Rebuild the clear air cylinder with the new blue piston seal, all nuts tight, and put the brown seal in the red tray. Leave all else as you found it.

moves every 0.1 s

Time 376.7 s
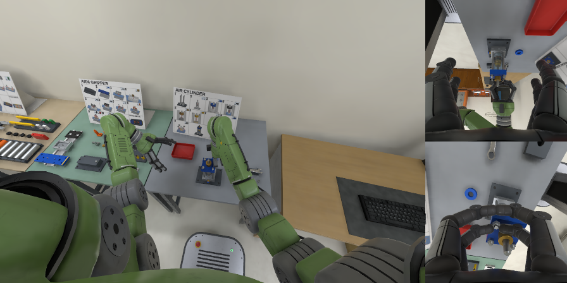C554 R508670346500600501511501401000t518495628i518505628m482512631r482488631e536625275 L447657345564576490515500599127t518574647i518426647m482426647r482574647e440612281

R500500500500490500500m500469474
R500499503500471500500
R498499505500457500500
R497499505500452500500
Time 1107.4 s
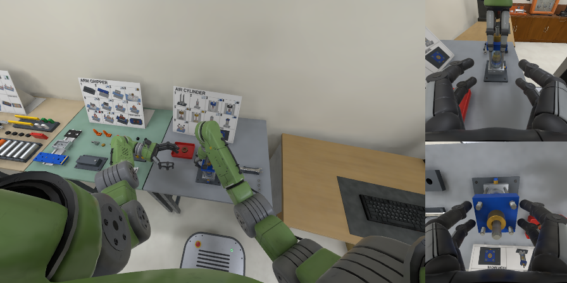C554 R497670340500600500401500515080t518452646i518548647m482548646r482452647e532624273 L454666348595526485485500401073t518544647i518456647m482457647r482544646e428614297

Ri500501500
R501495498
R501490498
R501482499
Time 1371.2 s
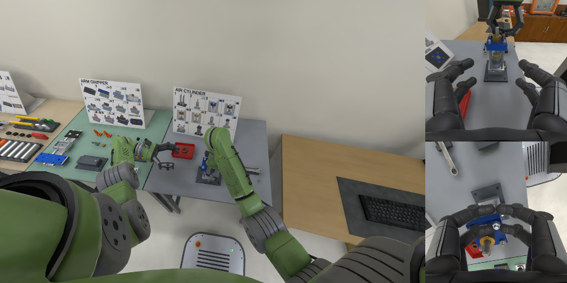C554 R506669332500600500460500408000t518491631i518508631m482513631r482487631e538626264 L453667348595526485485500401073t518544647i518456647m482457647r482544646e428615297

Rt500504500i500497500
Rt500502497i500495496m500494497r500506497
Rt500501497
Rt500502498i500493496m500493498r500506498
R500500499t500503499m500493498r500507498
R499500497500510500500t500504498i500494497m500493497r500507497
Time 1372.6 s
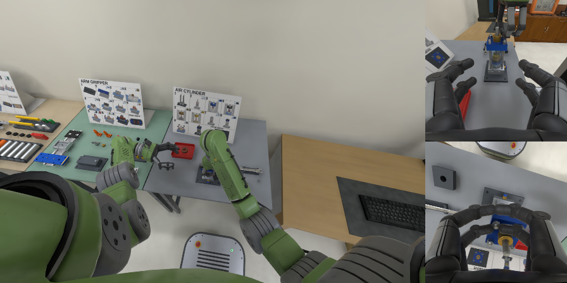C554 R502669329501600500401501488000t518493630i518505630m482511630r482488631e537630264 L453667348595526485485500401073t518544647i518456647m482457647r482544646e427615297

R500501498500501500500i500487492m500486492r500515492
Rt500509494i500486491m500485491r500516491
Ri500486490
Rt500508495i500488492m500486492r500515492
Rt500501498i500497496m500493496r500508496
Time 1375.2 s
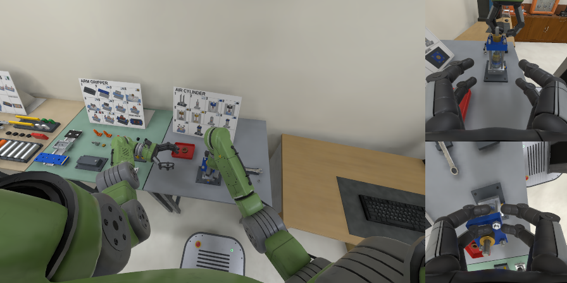C554 R506670332500600500460500408010t518487631i518513631m482514631r482487630e538626264 L453667348595526485485500401073t518544647i518456647m482457647r482544646e428615297

Rt500505500i500495500m500495500
Rt500504500i500494500m500499500r500500501
Rt500503500i500495500r500499500
Rt500504500i500494500
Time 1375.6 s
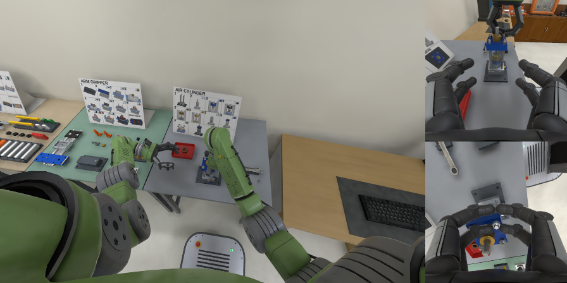C554 R506669332500600500460500408000t518492631i518507631m482513631r482487631e538626264 L453667348595526485485500401073t518544647i518456647m482457647r482544646e428615297

Rt500504500
Rt500501499i500497498m500496498r500504499
Rt500502497i500495496m500494497r500506497
Rt500503497i500493496m500493497r500507497
Rm500493497
hold
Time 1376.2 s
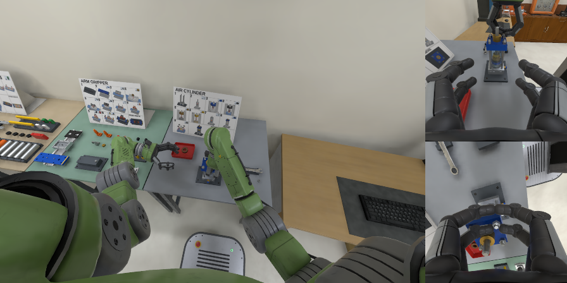C554 R506669332500600500460500408000t518493630i518505631m482512631r482488630e538626264 L453667348595526485485500401073t518544647i518456647m482457647r482544646e428615297

R500500497500510500500i500495497
R499501495500529500500
R497501493500543500500
R496500493500549500500i500494497m500493497r500507497
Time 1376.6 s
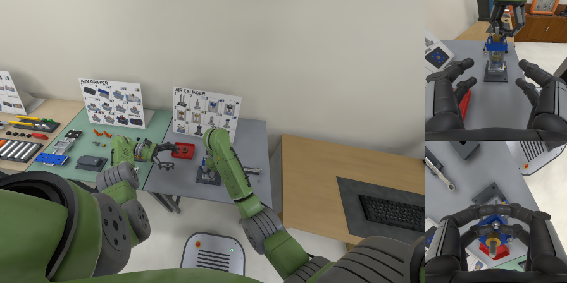C554 R505669330500600500425500433000t518493630i518505631m482511631r482488631e538628264 L453667348595526485485500401073t518544647i518456647m482457647r482544646e428615297

R495500494500549500500i500494496m500492496r500508496
R494501495500549500500t500504498i500493496m500491496r500509496
R495501496500538500500t500505497i500492495m500491495r500510495
R498500497499520500500m500490495
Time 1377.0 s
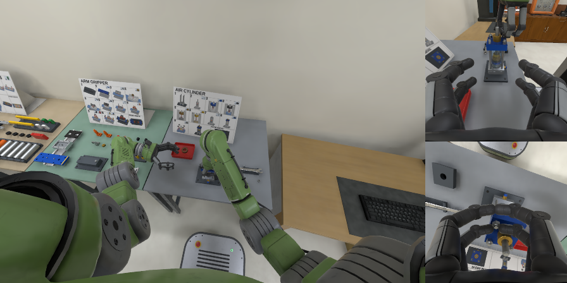C554 R502669329501600501401501484000t518493630i518504630m482511631r482488631e537630264 L453667348595526485485500401073t518544647i518456647m482457647r482544646e428615297

Rt500506496i500491494m500489494r500511494
Ri500490494m500488494r500512494
Rt500507496i500489493m500488493r500513493
Rt500505496i500491494m500489494r500512494
Rt500500498i500499497m500495496r500506496
Rt500494500i500508500m500502499r500499499
Rt500492501i500511501m500504500r500497500
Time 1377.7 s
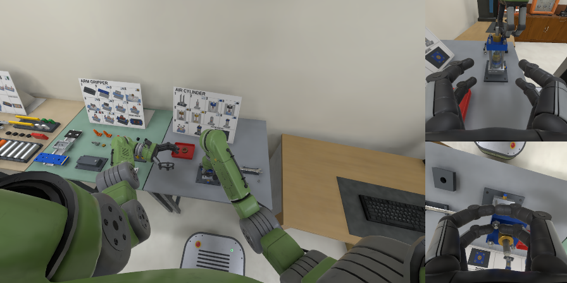C554 R502669329501600500401501489000t518491629i518506629m482512630r482488630e537630264 L453667348595526485485500401073t518544647i518456647m482457647r482544646e428615297

Rm500505500r500496500
R500500499m500504501r500496501
Rm500501500r500498500
hold
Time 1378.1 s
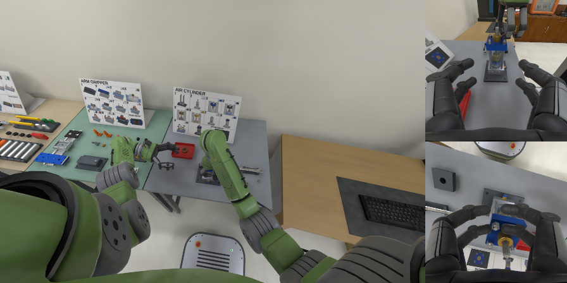C554 R502670329501600500401501489014t518485631i518515631m482516630r482484630e537630264 L453667348595526485485500401073t518544647i518456647m482457647r482544646e428615297

R503499500500489501500r500501500
R506499500500471501500
R508499501500457500500
R507499502501452500500
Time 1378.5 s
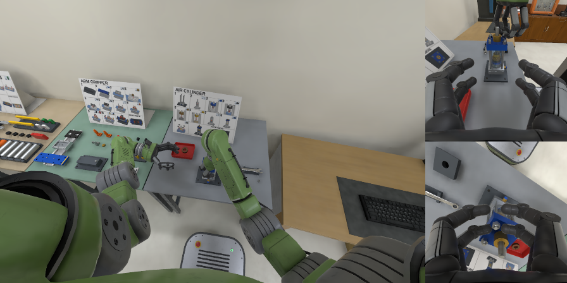C554 R504670330500600499411500455014t518485631i518515631m482516630r482485630e538629264 L453667348595526485485500401073t518544647i518456647m482457647r482544646e428615297

R506499503500452500500
R505499504500452500500
R504500504500462500500
R503500502501480500500
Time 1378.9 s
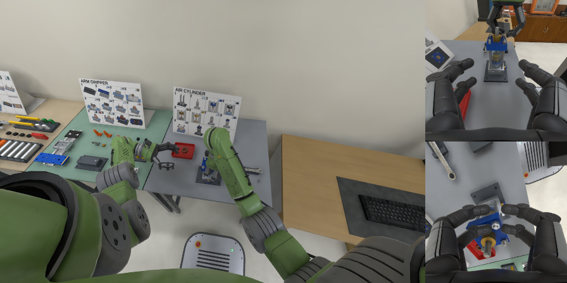C554 R505670331500600499451500413014t518485631i518515631m482516630r482485630e538626264 L453667348595526485485500401073t518544647i518456647m482457647r482544646e428615297

R502499500
hold
hold
Rt500505500i500495500m500495500r500505500
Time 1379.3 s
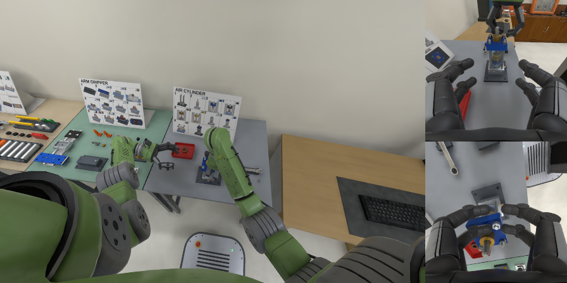C554 R506670332500600500460500408014t518485631i518515631m482516630r482485630e538626264 L453667348595526485485500401073t518544647i518456647m482457647r482544646e428615297

hold
Ri500495500r500505500
Rt500504500i500495500m500500501r500499500
Ri500495500m500501500r500499500
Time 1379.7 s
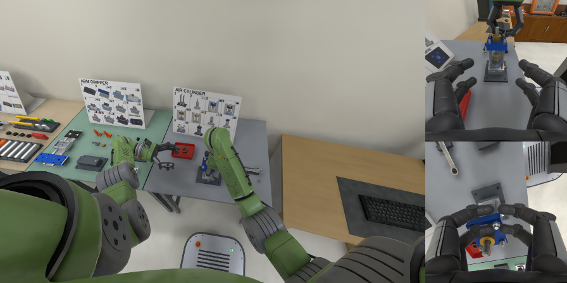C554 R506670332500600500460500408004t518490631i518510631m482513631r482488631e538626264 L453667348595526485485500401073t518544647i518456647m482457647r482544646e428615297

Rt500504500i500495500m500500499
Rt500504500i500496500
Rt500499499i500499499m500499499r500501499
Rt500502498i500495496m500494498r500506497
hold
Rt500503498i500495497m500494498r500506498
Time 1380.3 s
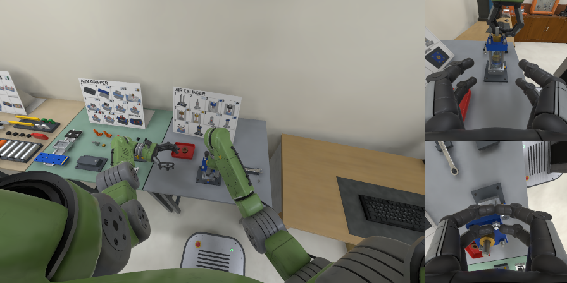C554 R506670332500600500460500408000t518493630i518506630m482512630r482488630e538626264 L453667348595526485485500401073t518544647i518456647m482457647r482544646e428615297

hold
R500500497500510500500
R498500495500529500500
R496500493500543500500
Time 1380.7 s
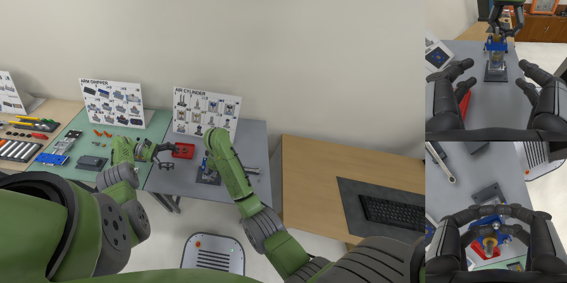C554 R505670331501600500444501417000t518493630i518505630m482512630r482488630e538627264 L453667348595526485485500401073t518544647i518456647m482457647r482544646e428615297

R495500493500548500500i500495498
R494501494500549501500r500506497
R493501495500549501500i500494497m500494497r500507497
R495501496499538500500t500504498i500494496m500493496r500508496
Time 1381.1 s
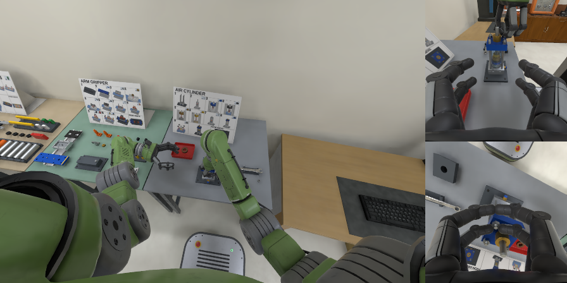C554 R502670329500600501402500479000t518493630i518505630m482511630r482487631e537630264 L453667348595526485485500401073t518544647i518456647m482457647r482544646e428615297

R497501497499519500500i500493496m500492496r500509496
Rt500505497i500492495r500510495
Rt500505497m500491495r500511495
Ri500491494m500490494r500512494
Rt500504497i500493495m500491495r500510495
Rt500499499i500500498m500497498r500505497
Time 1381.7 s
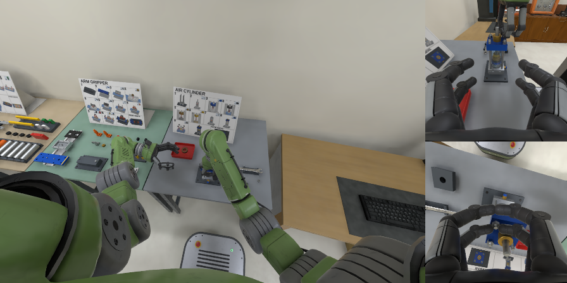C554 R502670329500600500401500489000t518493630i518505630m482511630r482487630e537631264 L453667348595526485485500401073t518544647i518456647m482457647r482544646e428615297

Rt500493501i500508501m500502500r500499500
Rt500492501i500511501m500505500r500497500
R501500498
R501500499500500500500m500504501
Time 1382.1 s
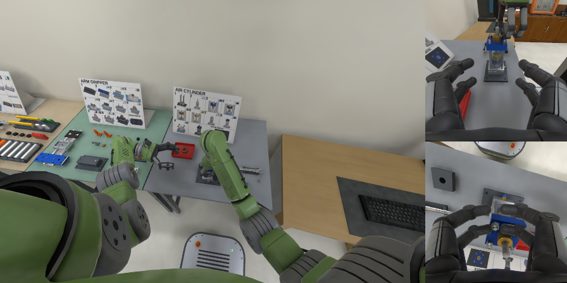C554 R502670329500600500401500489012t518486630i518513630m482514630r482485630e537631264 L453667348595526485485500401073t518544647i518456647m482457647r482544646e428615297

hold
R501499499
R503499499500489500500e501495499
R505499500500471500500
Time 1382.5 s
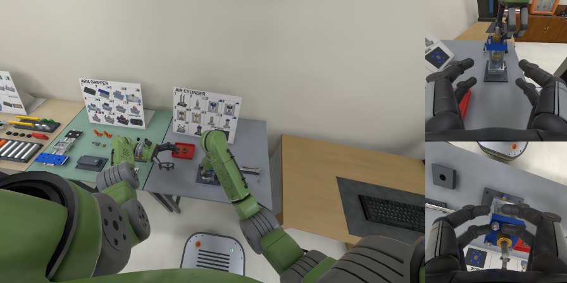C554 R503671329501600500402500478015t518485630i518516630m482516631r482484630e537631264 L454668348595526485485500401073t518544647i518456647m482457647r482544646e428616297

R507499502500457500500
R508500503500452500500
R507500504500451500500
R506499504500451500500
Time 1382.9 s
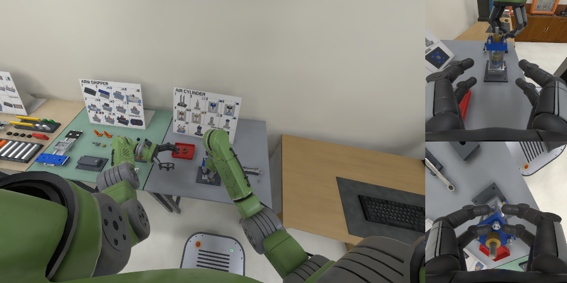C554 R505671331501600500438500422015t518485630i518516630m482516631r482484630e538628264 L453668348595526485485500401073t518544647i518456647m482457647r482544646e428616297

R504499503500462500500
R502499501500481500500
hold
R501499499
hold
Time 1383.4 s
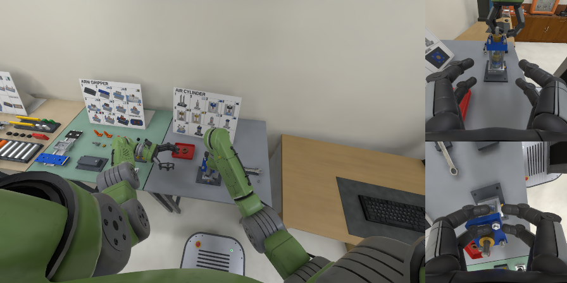C554 R506671332501600500460500408015t518485630i518516630m482516631r482484630e538627264 L453668348595526485485500401073t518544647i518456647m482457647r482544646e428616297

Rt500506500i500495500m500495500r500505500
hold
Ri500495500m500495500r500505500
Rt500503500i500495500r500499500
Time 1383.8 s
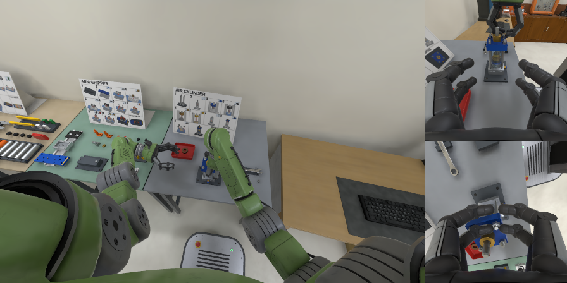C554 R506671332501600500460500408005t518490630i518511630m482513631r482487631e538627264 L453668348595526485485500401073t518544647i518456647m482457647r482544646e428616297

Rt500503500i500495500m500500499r500499499
Rt500503500i500495500m500500499r500499499
Rt500504500i500496500
Rt500501499i500497498m500496498r500503499
Rt500501498i500495497m500494497r500506498
R501499499t500502497i500494496m500493497
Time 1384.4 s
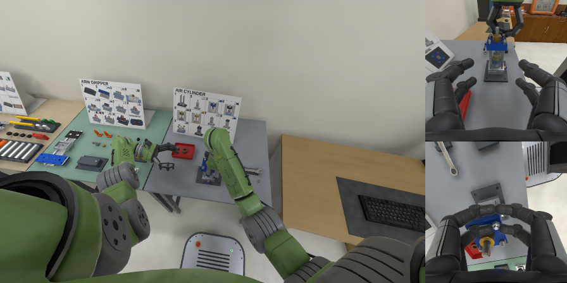C554 R506671332501600500460500409000t518493630i518506630m482512630r482487630e538627264 L453668348595526485485500401073t518544647i518456647m482457647r482544646e428616297

Rt500503498i500495497r500505498
Rr500505498
R500500498500510500500
R498500495500528500500
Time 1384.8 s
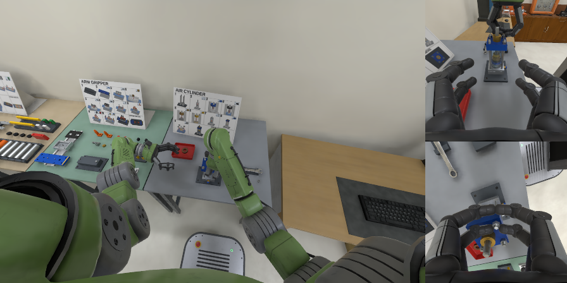C554 R506671332501600500455500411000t518493630i518505630m482512630r482488630e538627264 L453668348595526485485500401073t518544647i518456647m482457647r482544646e428616297

R497500494500543500500r500506498
R495500494500548500500t500503498i500495497m500493497r500507497
R494500495500549500500t500504498i500494497m500492497
R494500496500549500500i500493496m500491496r500508496
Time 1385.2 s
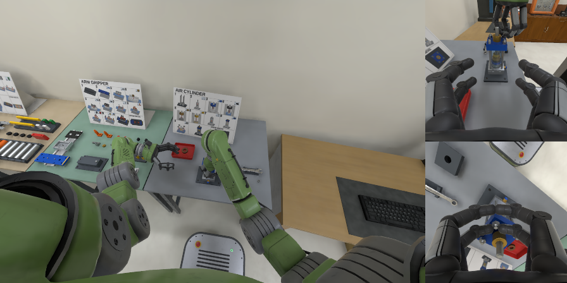C554 R503671330500600500407500464000t518494630i518505630m482511631r482487630e537630264 L453668348595526485485500401073t518544647i518456647m482457647r482544646e428616297

R495500497500538500500t500505497i500492495m500491495r500509495
R498500498500519500500m500490495r500510495
R500500498t500506497i500491495m500489494r500511494
Rt500506496i500490494m500488493r500512493
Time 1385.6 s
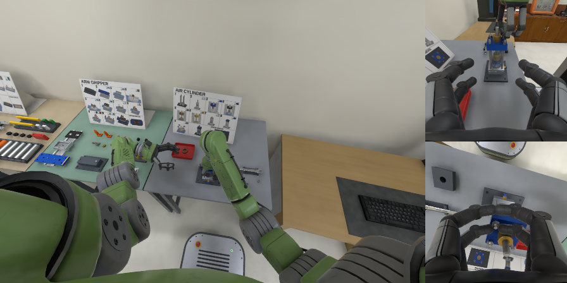C554 R502671329501600500401501489000t518494630i518505630m482511630r482487630e537631264 L453668348595526485485500401073t518544647i518456647m482457647r482544646e428616297

R501500498500500501500r500513493
Rt500507495i500489492m500487492
R500500498500500500500i500488492m500486492r500514492
Rt500508495m500485491r500515491
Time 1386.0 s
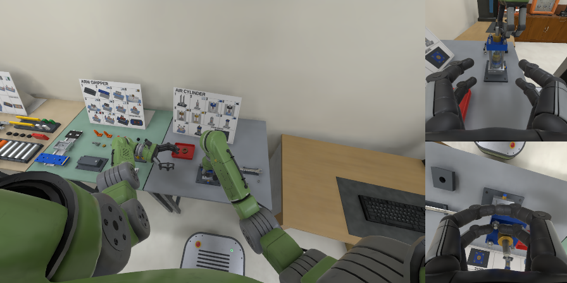C554 R502671329500600500401500489000t518494629i518505629m482511630r482487630e537631264 L453668348595526485485500401073t518544647i518456647m482457647r482544646e428616297

Rt500508495i500487492r500516491
Rt500507496i500489493m500486492r500514492
Rt500500498i500497497m500493496r500508496
Rt500493500i500507500m500502499r500500499
Rt500491501i500511501m500505500r500498500
Rm500506500r500497500
